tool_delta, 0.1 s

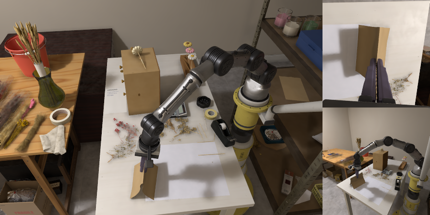R -66 805 505, -16 99 -2, -99 -16 4, 2. Camera 896, 0 70 72, 100 0 0

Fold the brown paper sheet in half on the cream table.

R504521492486503488498
